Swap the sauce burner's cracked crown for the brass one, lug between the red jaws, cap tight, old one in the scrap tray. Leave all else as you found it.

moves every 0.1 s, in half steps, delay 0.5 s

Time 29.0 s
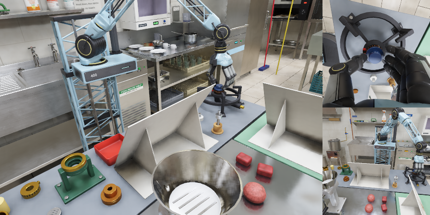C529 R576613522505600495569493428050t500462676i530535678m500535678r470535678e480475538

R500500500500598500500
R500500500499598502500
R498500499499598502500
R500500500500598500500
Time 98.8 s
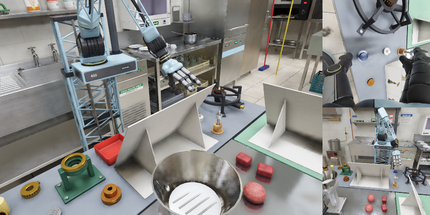C529 R523614508547585478548454425144t500416678i530602673m500583679r470599674e431457506

R542480508494472500500t500510500i500491500m500491500r500491500
R565470515490454499500t500510500i500490500m500490500r500490500
R572468519488448498500t500509500i500490500m500490500r500490500
R553478513491460501500t500508500i500490500m500490500r500490500e514496515
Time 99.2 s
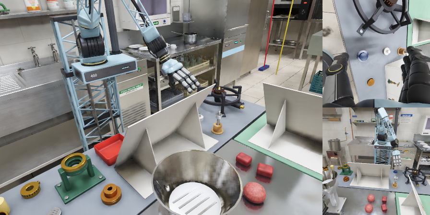C529 R523614508547585478548454425152t500408676i530591678m500590678r470591678e431457506

R533490508495472502500t500506500i500490500m500490500r500490500
R524494504497478503500t500506499i500490499m500490499r500489500
R522494504496482505500t500506499i500490499m500490499r500489500
R523492506496482505500t500507500i500490500m500489500r500489500
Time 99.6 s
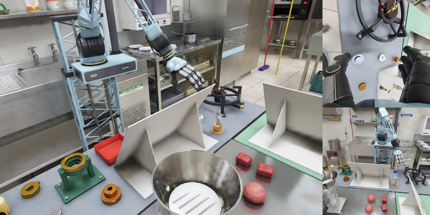C529 R532610510552584484562450439139t500418676i530581679m500580679r470581678e432456508

R525494507497480503500t500508500i500490500m500489500r500489500
R522494504497480503500t500509500i500489500m500489500r500489500
R520496503496482505500t500510500i500488500m500489500r500489500
R519496507495484507500t500510500i500495500m500495500r500495500
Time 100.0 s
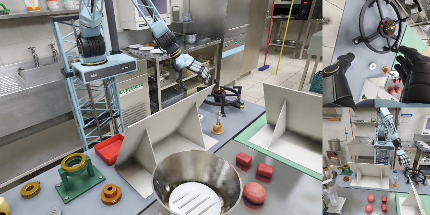C529 R540607513553584493575449459118t500426676i530568678m500567678r470568678e436455513

R519498507495484507500t500510500i500495500m500496500r500496500
R516498504495484507500t500510500
R516498502495484507500t500498500i500499500m500499500r500499500e523504525
R518498504495484507500t500507500i500494500m500494500r500494500e519506518
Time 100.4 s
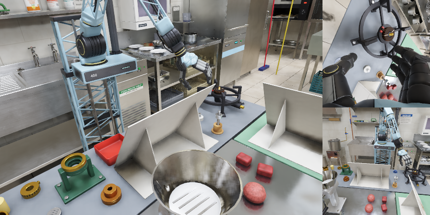C529 R546606514552586498582450471097t500434676i530555678m500554678r470554678e442453523

R518500502495486507500t500501500i500499500m500499500r500499500e520508516
R521500506495482507500t500504500e522508514
R533500510492470512500t500503500i500499500m500499500r500500499e538516520
R545502510489458519500i500501500m500501500r500501500e554524528
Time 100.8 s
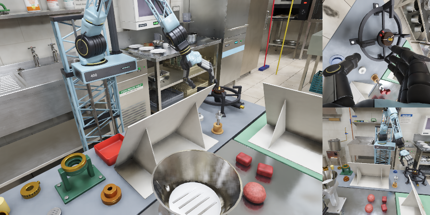C529 R549605515547588502587453484079t500445676i530548678m500548678r470548678e449452534

R553504513486450527500e567536532
R559504515483444530500
R562506516481440529500
R562508516483440530500
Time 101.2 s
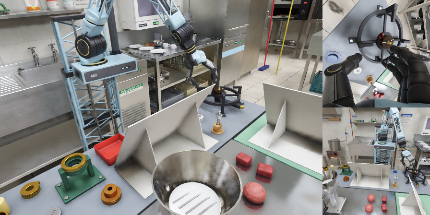C529 R553605516542590505591458496074t500448676i530545678m500546678r470545678e453454537

R553516513484450526500
R535526508489468517500
R517526506495482509500
R506514502
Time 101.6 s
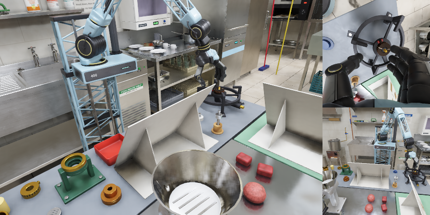C529 R564606519523597508591475534072t500450676i530546678m500546678r470546678e466461543

R500504500
hold
hold
R499518497
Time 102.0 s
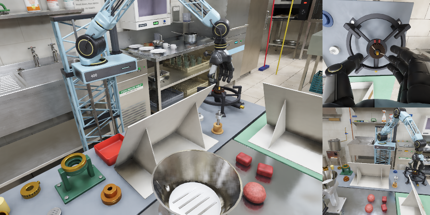C529 R574609522503600502575496566072t500451676i530546678m500546678r470546678e481473547

R499536496
R499546496
R501538496t500502499i500498500m500498500r500498500
R498522499t500505499i500495500m500495500r500495500
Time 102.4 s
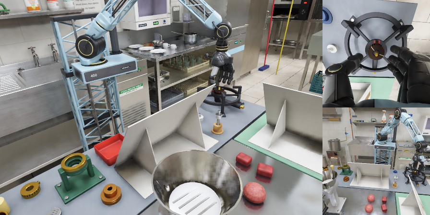C529 R575611522502600501573498568072t500451676i530546678m500546678r470546678e483475547

R498508499t500508500i500491500m500492500r500491500
Rt500510500i500489500m500490500r500489500
Rt500512500i500489500m500494500r500489500
R500500500t500501500i500501500m500499500r500501500
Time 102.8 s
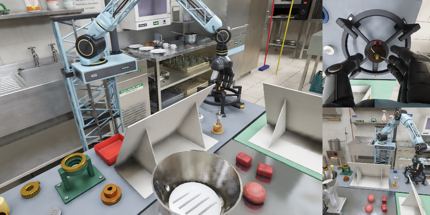C529 R575618521502600501573498568072t500451676i530546678m500546678r470546678e485478546

Rt500504498i500500499m500497499r500500499
Rt500515496i500495498m500490498r500495498
Rt500527492i500487497m500484497r500487497
R500496500t500526491i500488497m500483496r500488497
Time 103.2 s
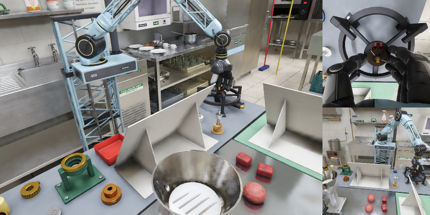C529 R575621521502600501573498568060t500458676i530538678m500540678r470538678e486479545

R500480500t500527491i500487498m500475495r500487498e495490509
R499460502i500487497m500473494e487482512
R499444502t500526491m500472494r500493499
R494440498499500497500r500495499
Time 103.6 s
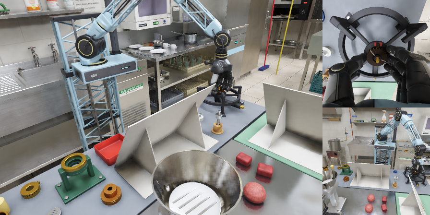C529 R575621521502600501573498568053t500463675i530534677m500540678r470534677e486479545

R473446480494500487500m500473494
R445458463490500475500
R424474452485500465500
R417490447484502462500
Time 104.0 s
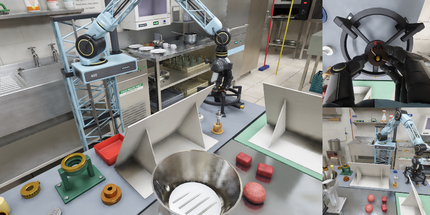C529 R575617521502600501573498568051t500467674i530528677m500541678r470523676e485477546

R414500444483500464500
R408502437482500466500
R407504435485500471500t500525492r500496499
R415506442488502481500
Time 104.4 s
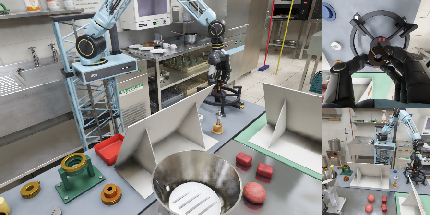C529 R570607517512599497573494569050t500467674i530528677m500541679r470522676e474467547

R422508445489502490500
R418510443491502497500
R409512434491502501500e460492458
R404514430492502504500
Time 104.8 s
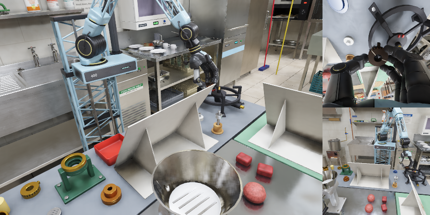C529 R552606504538591485570483570050t500467674i530528677m500541679r470522676e456454543

R405514428493504508500t500524492i500489497m500475494r500497499
R406512430492504510500
R404510430492504510500
R402508429493504508500t500523493
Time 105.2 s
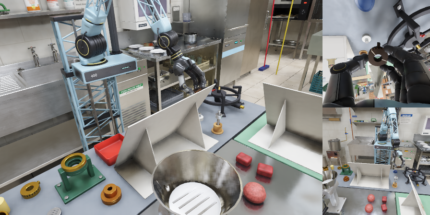C529 R535608491547585477569482571050t500467675i530528677m500541679r470522676e446451535

R402506429493504508500
R406504430492504510500
R406504430494504511500
R408504431498504512500
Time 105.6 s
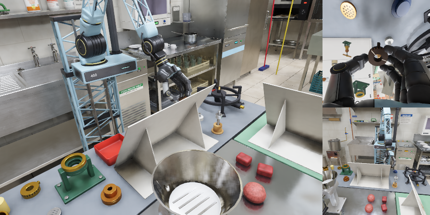C529 R514611476542586471570489570051t500467675i530528677m500541679r470522676e438450527

R410504432502502513500
R421504442504502512500
R435504451509502512500
R443502456510502512500
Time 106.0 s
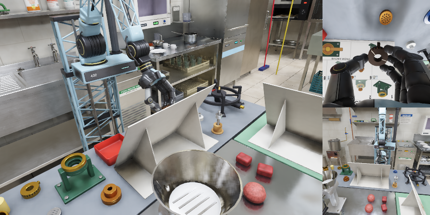C529 R494613460536587466573497569051t500467675i530528677m500541679r470522676e431449521

R442502454512502513500e463510466
R431506443521500518500e467518456
R420510433532500522500e470530441
R417512430536502524500t500522493i500490497
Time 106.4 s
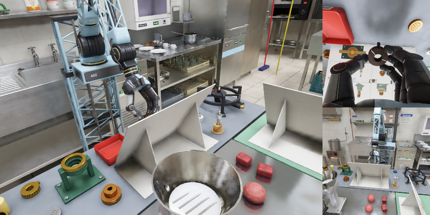C529 R475614446528590466574503568051t500467675i530528677m500541679r470522676e422450514

R423512436532502522500
R446518455524500517500
R469522474513500511500
R486516491
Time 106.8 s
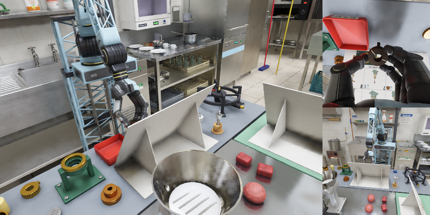C529 R462615436518595476574503568051t500467675i530528677m500541679r470522676e414452505

R498504499
R499498502500500500500
R500498500
hold
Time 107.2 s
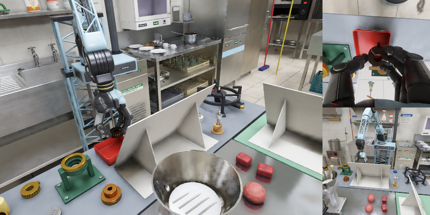C529 R446619424504600499573498568051t500467675i530528677m500541679r470522676e410460491

R500500500
R495518496
R490536492
R490548492500498500500
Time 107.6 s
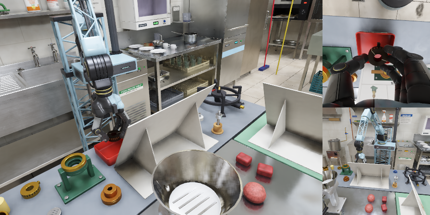C529 R444621423501600501574498568051t500467675i530528677m500541679r470522676e411462489

R493550495
R496542499
R498534499t500517496i500492498m500481496r500498499
R500520500t500506499i500497499m500494499r500499500
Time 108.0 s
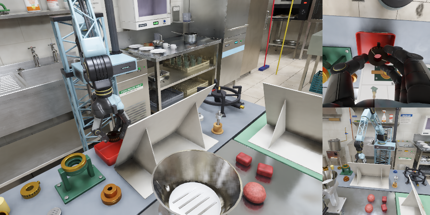C529 R444623422501600501574498568051t500467675i530528677m500541679r470522676e411463487

R500508500t500499500i500501500m500501500r500501500
hold
Ri500501500m500501500r500501500
Rt500500499i500501500r500502500
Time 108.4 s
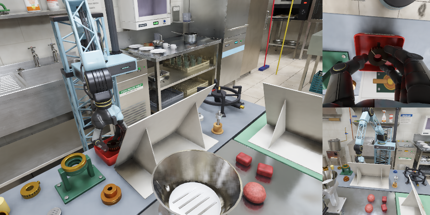C529 R442633421501600501573498568051t500467675i530528677m500541679r470522676e412469481

Rt500497500i500503500m500503500r500504500
Rt500494500i500508500m500505500r500509501
R499492502t500494501i500508501m500503500r500513502
R499472502t500495501i500507501m500501500r500512502
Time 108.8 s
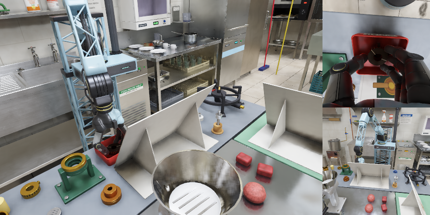C529 R442636421501600501573498568054t500465675i530530677m500542679r470523676e412471479

R498446499m500498500r500508501
R493424495498502499500
R479418486491510497500t500497500i500503500m500500499r500504500
R448428467476522491500m500499499
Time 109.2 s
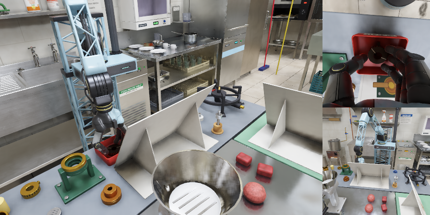C529 R442636421501600501573498568058t500463675i530533677m500545679r470527676e412471479

R421440448464530487500t500497500i500503500m500501500r500503500
R409448440459536485500t500497500i500503500r500503500
R406454437460538486500t500497500i500503500m500501500r500503500
R407462435469540487500t500496500i500503500m500501500r500503500
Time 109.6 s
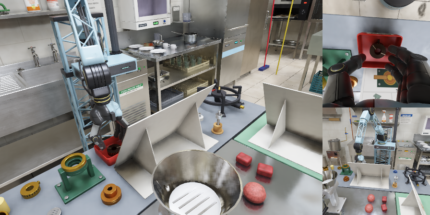C529 R442625421502600500573499568063t500459676i530539678m500545679r470539678e410465485

R402472429481540489500r500503500
R402486424496540492500t500497500i500502500e485512478
R402498424511540493500r500502500e492528457
R404512423525540494500e490546433
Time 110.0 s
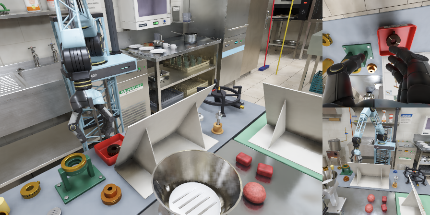C529 R427612410507597476586506551066t500456676i530542678m500545678r470542678e401455497

R405520426536538496500
R414524431539534497500
R424526439537530496500
R439544451529524497500
